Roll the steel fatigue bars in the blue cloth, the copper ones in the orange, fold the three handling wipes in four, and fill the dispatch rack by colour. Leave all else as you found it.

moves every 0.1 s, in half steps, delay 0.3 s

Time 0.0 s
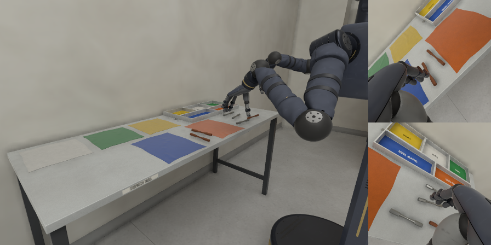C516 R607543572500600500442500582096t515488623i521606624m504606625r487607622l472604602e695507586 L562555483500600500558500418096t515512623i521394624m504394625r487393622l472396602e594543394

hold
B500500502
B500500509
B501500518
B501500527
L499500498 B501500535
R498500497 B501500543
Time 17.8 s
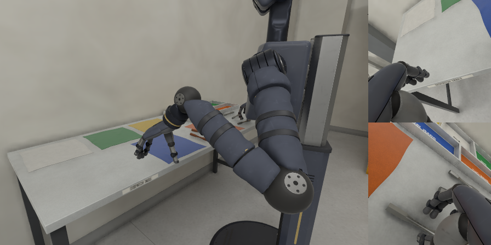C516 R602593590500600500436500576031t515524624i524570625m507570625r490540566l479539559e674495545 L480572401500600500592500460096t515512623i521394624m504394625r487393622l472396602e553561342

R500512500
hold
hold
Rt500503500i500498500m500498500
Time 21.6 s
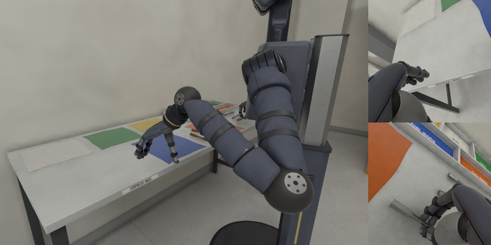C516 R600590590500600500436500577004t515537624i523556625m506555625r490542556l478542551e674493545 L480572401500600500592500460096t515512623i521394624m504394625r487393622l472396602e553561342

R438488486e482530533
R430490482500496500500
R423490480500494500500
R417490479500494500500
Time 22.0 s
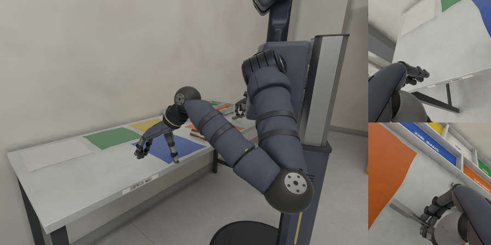C516 R592588588500600500434500575004t515537624i523556625m506555625r490542556l478542551e671494550 L480572401500600500592500460096t515512623i521394624m504394625r487393622l472396602e553561342

R415490476501496502500
R415490473500496500500
R413492470500494500500
R412492465t500517494m500492496r500501499
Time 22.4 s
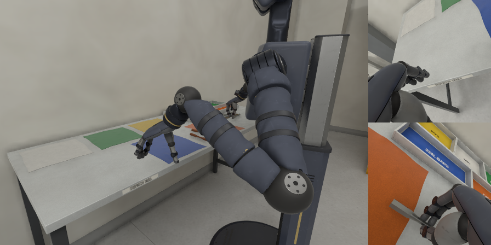C516 R575586584500600500431500573004t515537624i523555625m506555625r490542556l478542551e664501561 L480572401500600500592500460096t515512623i521394624m504394625r487393622l472396602e553561342

R414492464500496500500
R421492461500496500500
R429494458
R434496454501498502500
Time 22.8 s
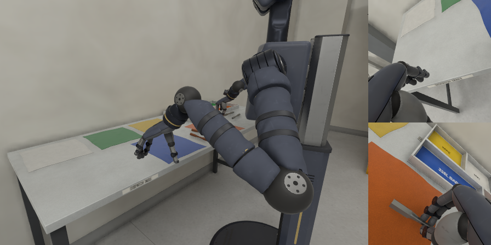C516 R556584578500600500429500570004t515537624i523555625m506555625r490542556l478542551e648506575 L480572401500600500592500460096t515512623i521394624m504394625r487393622l472396602e553561342

R439498451e405506533
R445500446500498500500
R448498444
R452502436
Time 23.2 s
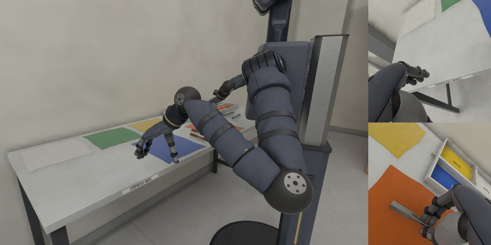C516 R540583569500600500428500569004t514536624i523555625m506555625r490543555l478542551e628509585 L480572401500600500592500460096t515512623i521394624m504394625r487393622l472396602e553561342

R455502429
R453502423
R451502417
R452504411e371516473
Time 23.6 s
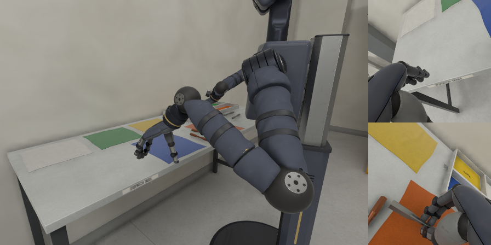C516 R529583556500600500427500568004t514536624i523555625m506555625r490543555l478542551e607511589 L480572401500600500592500460096t515512623i521394624m504394625r487393622l472396602e553561342

R453504410
R455502409
R455502406
R458504406
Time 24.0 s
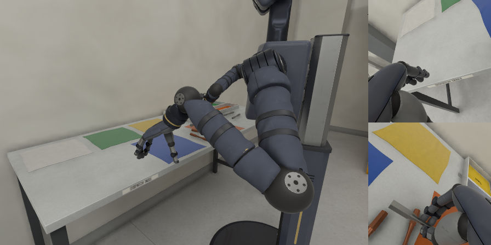C516 R519584538500600500427500568004t514536624i523555625m506555625r490543555l478542551e581515586 L480572401500600500592500460096t515512623i521394624m504394625r487393622l472396602e553561342

R459504408
R463504410e412506428
R466504413e416488423
R468504417e423478423
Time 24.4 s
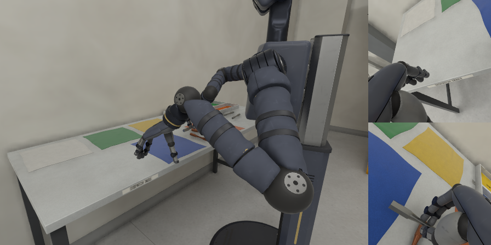C516 R509585518500600500427500568004t514536624i523555625m506555625r490543555l478542551e557520574 L480572401500600500592500460096t515512623i521394624m504394625r487393622l472396602e553561342

R470504423e437482428
R472504429
R477504435
R482506441
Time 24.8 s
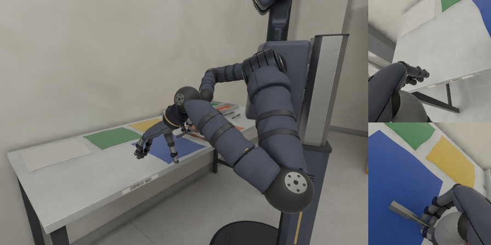C516 R501586499500600500427500568004t514536624i523555625m506555625r490543555l478542551e539519558 L480572401500600500592500460096t515512623i521394624m504394625r487393622l472396602e553561342

R483506450
R487506462
R493506473
R496510481
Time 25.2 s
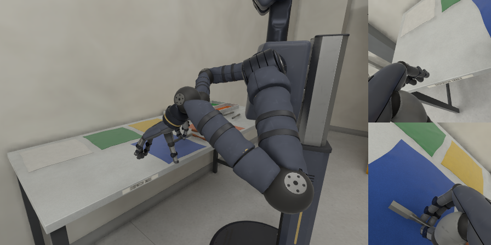C516 R496588484500600500427500568004t514536624i523555625m506555625r490543555l478542551e530520544 L480572401500600500592500460096t515512623i521394624m504394625r487393622l472396602e553561342

R499512486
R500516487
R502518489
R501516492
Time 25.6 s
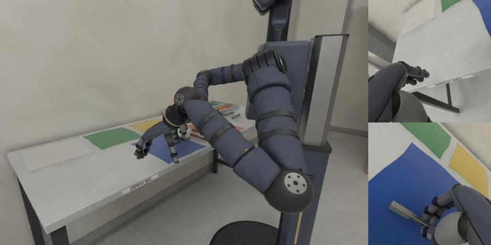C516 R494589478500600500427500568004t514536624i523555625m506555625r490543555l478542551e527522537 L480572401500600500592500460096t515512623i521394624m504394625r487393622l472396602e553561342

R501512494
R500506497
R499502498
hold
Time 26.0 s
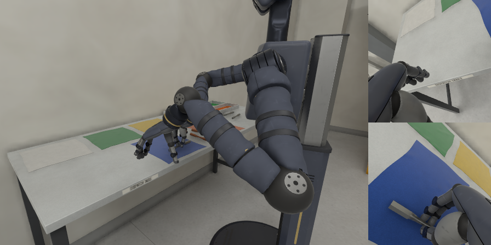C516 R494593475500600500427500568004t514536624i523555625m506555625r490543555l478542551e526524534 L480572401500600500592500460096t515512623i521394624m504394625r487393622l472396602e553561342

hold
R504502502
R506504505
R505508506
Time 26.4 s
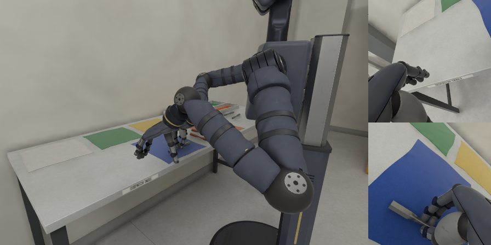C516 R494594475500600500427500568004t514536624i523555625m506555625r490543555l478542551e526525534 L480572401500600500592500460096t515512623i521394624m504394625r487393622l472396602e553561342

R503510508
R503508508
R503506508
hold
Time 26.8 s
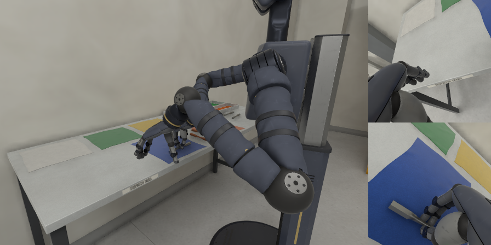C516 R495595476500600500427500568004t514536624i523555625m506555625r490543555l478542551e527525534 L480572401500600500592500460096t515512623i521394624m504394625r487393622l472396602e553561342

hold
hold
R500500500t501509497i500495498m500496498
Rt499500500i500499500m500499500
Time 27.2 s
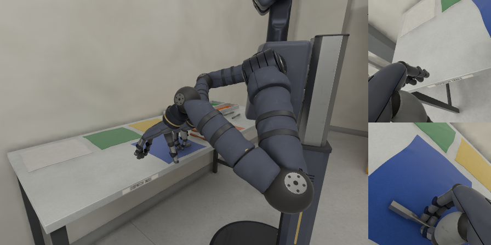C516 R495597477500600500427500568004t514536624i523555625m506555625r490543555l478542551e527526536 L480572401500600500592500460096t515512623i521394624m504394625r487393622l472396602e553561342

Rt500498500i500502500m500501500
Rt500498500i500503500m500503500
Rt500497500i500504500m500504500
Rt500496500i500506500m500506500r500499502l500499501
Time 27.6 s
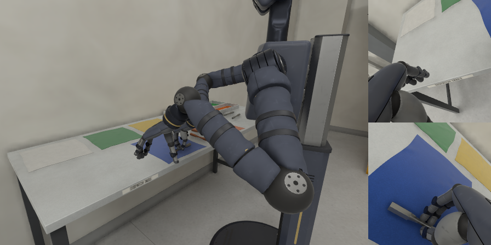C516 R495597477500600500427500568006t514535625i523555625m506556626r490543555l478542551e527526535 L480572401500600500592500460096t515512623i521394624m504394625r487393622l472396602e553561342

Rt501497500r500498506l500500503
Rt501499500r500499505l500499504
Rr500499503l501498506
Rr500499505
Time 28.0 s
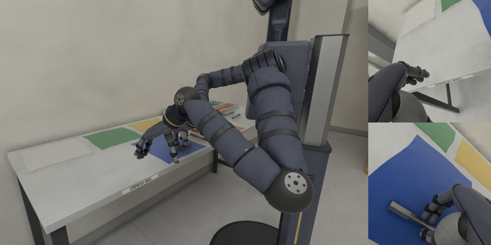C516 R495597477500600500427500568015t514531625i523561625m506561625r490542556l478541551e527526535 L480572401500600500592500460096t515512623i521394624m504394625r487393622l472396602e553561342

Rr500499505l500499502
Rl500500502
hold
hold
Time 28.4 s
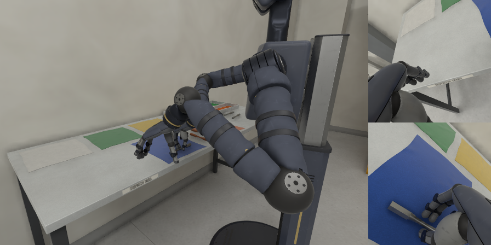C516 R495597477500600500427500568017t515531625i523562625m506563626r490540563l479539558e527526535 L480572401500600500592500460096t515512623i521394624m504394625r487393622l472396602e553561342

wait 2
R500490500
R501480502
R501474502
R502470503
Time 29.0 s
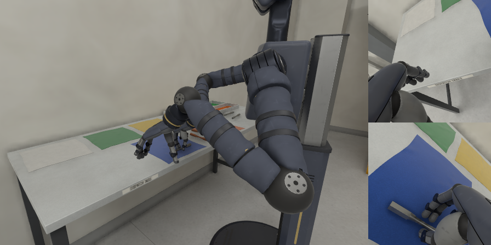C516 R495597477500600500427500568017t515531625i523562625m506563626r490540566l478540559e527526535 L480572401500600500592500460096t515512623i521394624m504394625r487393622l472396602e553561342

R504468519
R506468538
R508470551e521480552
R509474553e525484554
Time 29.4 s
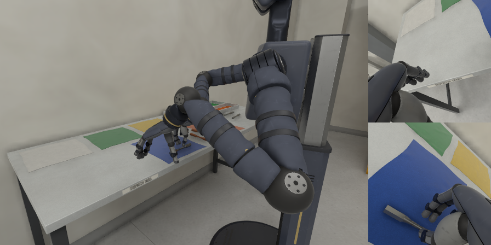C516 R495591478500600500427500568017t515531625i523562625m506563626r490540566l478540559e527523537 L480572401500600500592500460096t515512623i521394624m504394625r487393622l472396602e553561342

R505486534
hold
R500500500
hold
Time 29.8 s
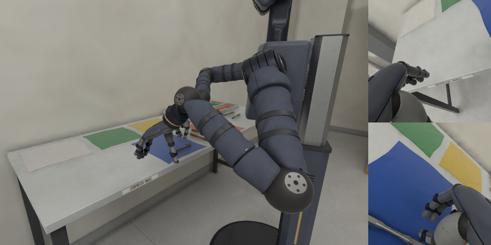C516 R497585488500600500427500568017t515531625i523562625m506563626r490540566l478540559e531519547 L480572401500600500592500460096t515512623i521394624m504394625r487393622l472396602e553561342

R504498505t500496500i500504500m500503500
R510494527t500494500i500507500m500506500
R518490551
R524488569
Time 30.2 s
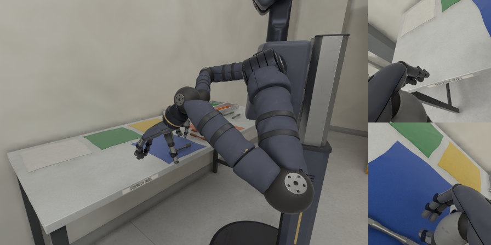C516 R497585488500600500427500568017t515531625i523563625m506563626r490540566l478540559e532518548 L480572401500600500592500460096t515512623i521394624m504394625r487393622l472396602e553561342

R527486580
R527484587500498500500
R528484591
R530482597
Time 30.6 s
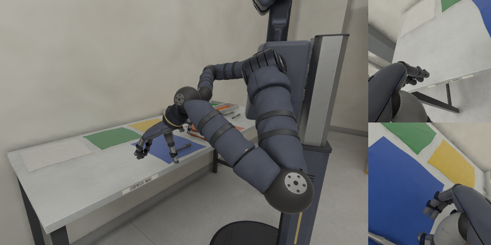C516 R501583500500600500427500568029t515525625i523569625m506569626r490540566l478540559e537515557 L480572401500600500592500460096t515512623i521394624m504394625r487393622l472396602e553561342

R534480599500498500500
R536480600
R538480601
R539482600
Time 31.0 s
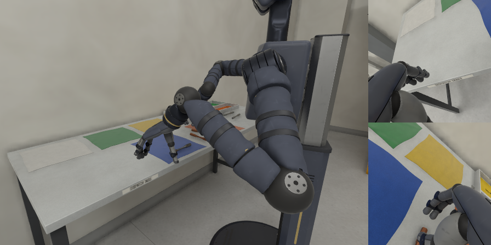C516 R507579521500600500426500567029t515525625i523569625m506569626r490540566l478540559e554509573 L480572401500600500592500460096t515512623i521394624m504394625r487393622l472396602e553561342

R542482598502498499500
R545482594
R549482586
R554484580
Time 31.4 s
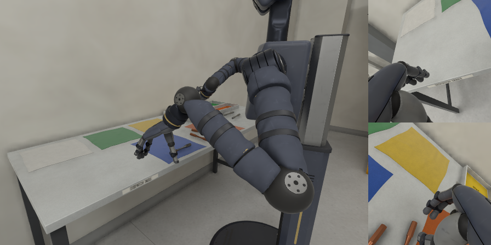C516 R516575543500600500425500567029t515525625i523569625m506569626r490540566l478540559e580505586 L480572401500600500592500460096t515512623i521394624m504394625r487393622l472396602e553561342

R555482574500500500500
R559484570
R563486568
R566486566
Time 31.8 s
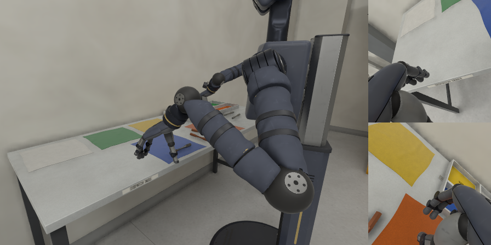C516 R526571561500600500425500566029t515525625i523569625m506569626r490540566l478540559e608504589 L480572401500600500592500460096t515512623i521394624m504394625r487393622l472396602e553561342

R569484566
R570486568500502500500e595526447
R570486568e588526445
R572488567e577524443
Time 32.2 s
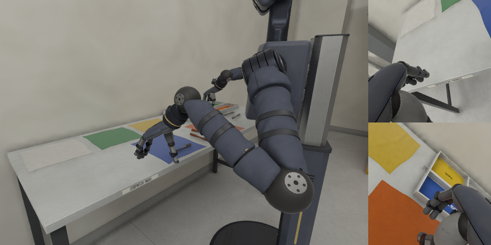C516 R540568576500600500425500566029t515525625i523569625m506569626r490540566l478540559e634508583 L480572401500600500592500460096t515512623i521394624m504394625r487393622l472396602e553561342

R572488567500502500500e562516446
R568488562e552510452
R563490558e537508460
R558490554500502497500e531510467
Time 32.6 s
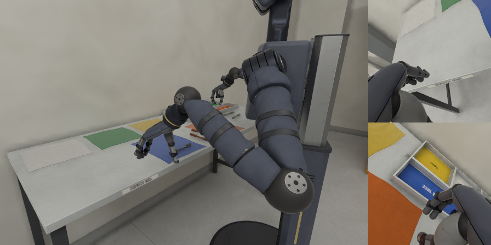C516 R556565591500600500426500567029t515525625i523569625m506569626r490540566l478540559e654513571 L480572401500600500592500460096t515512623i521394624m504394625r487393622l472396602e553561342

R555490551
R548492544500502500500
R539492536
R523496521
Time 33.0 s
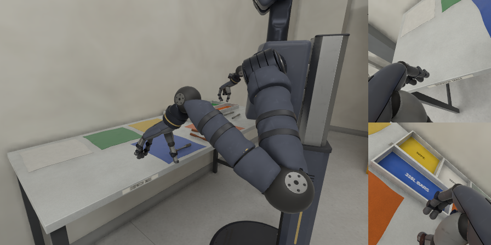C516 R569562603500600500427500568029t515525625i523569625m506569626r490540566l478540559e663515562 L480572401500600500592500460096t515512623i521394624m504394625r487393622l472396602e553561342

hold
hold
hold
hold
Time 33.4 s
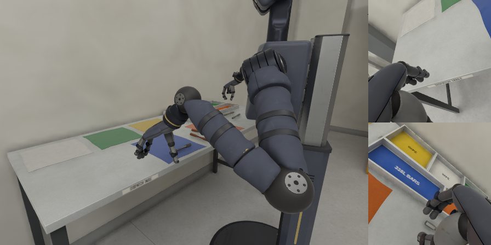C516 R576561610500600500427500568029t515525625i523569625m506569626r490540566l478540559e666515558 L480572401500600500592500460096t515512623i521394624m504394625r487393622l472396602e553561342

R499500498498502501500
R496500495495502504500
R494502489490504507500
R491502484486506508500
R489500481483508510500
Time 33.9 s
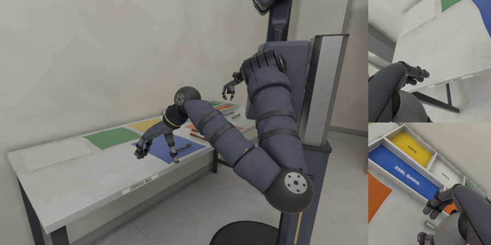C516 R576561609500600499427500569029t515525625i523569625m506569626r490540566l478540559e666515558 L480572401500600500592500460096t515512623i521394624m504394625r487393622l472396602e553561342

R485500476478510514500e500494500
R484500472475512516500e503488498
R483496470470514517500e502490499
R481492467464516519500e500494500
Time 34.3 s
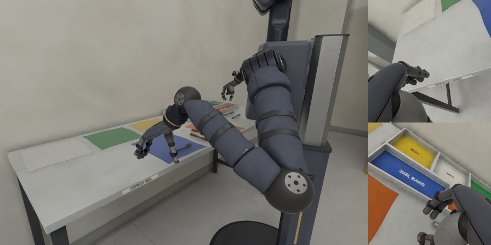C516 R574561606493599490430503571029t515525625i523569625m506569626r490540566l478540559e666515558 L480572401500600500592500460096t515512623i521394624m504394625r487393622l472396602e553561342

R478488467461520521500e502490499
R476486468458522521500e502490499
R475480466455524523500e503486498
R473476467451526524500e502486499
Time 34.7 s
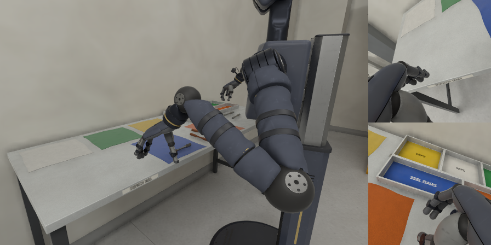C516 R569560599479593470437511577029t515525625i523569625m506569626r490540566l478540559e667513557 L480572401500600500592500460096t515512623i521394624m504394625r487393622l472396602e553561342

R474470472445530523500e502490499
R475464479442532526500e502484499
R475462483438536524500e503482498
R474456492435538523500e502484499
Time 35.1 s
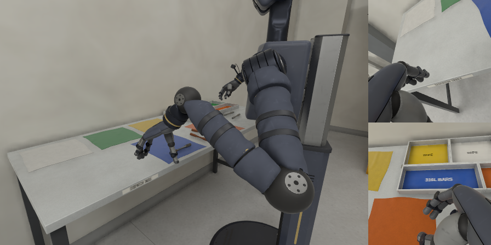C516 R563556590457573447448528581029t515525625i523569625m506569626r490540566l478540559e667511557 L480572401500600500592500460096t515512623i521394624m504394625r487393622l472396602e553561342

R477452499432538523500e502484499 Le502496499
R481452511428540523500e502482499 Le499498496
R484452522425542523500e502482499 Le499500496
R487454530423544520500e500482497
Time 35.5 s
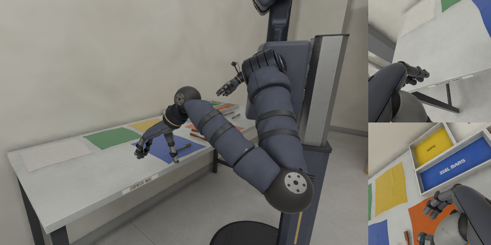C516 R556545586431535437462557573029t515525625i523569625m506569626r490540566l478540559e668507556 L480572401500600500592500460096t515512623i521394624m504394625r487393622l472396602e553561342

R493458538420546519500e500482497 Le500504503
R497462547417546522500e502482496
R504468556417546522500e500480500 Le505496504
R511480562414546521500e499480498
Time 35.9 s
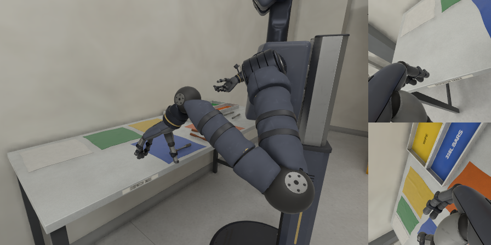C516 R552533592411490456469585543029t515525625i523569625m506569626r490540566l478540559e668503556 L480572401500600500592500460096t515512623i521394624m504394625r487393622l472396602e552561341

R516488565414546521500e499480498 Le503496500
R522496566413546520500e499480498
R527504567412548523500e499478498
R532516563412548523500e497482500
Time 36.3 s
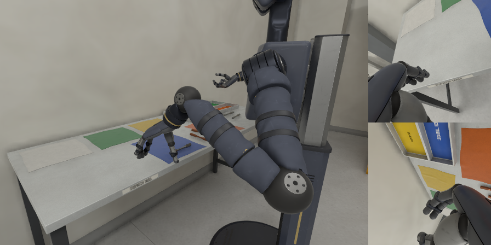C516 R552525605407463505462593496029t515525625i523569625m506569626r490540566l478540559e668498556 L480572401500600500592500460096t515512623i521394624m504394625r487393622l472396602e553561342

R536522558412546523500e497482500
R539530553413546524500e496480501
R542536546416548525500e496482501
R541540539417548526500e496482501
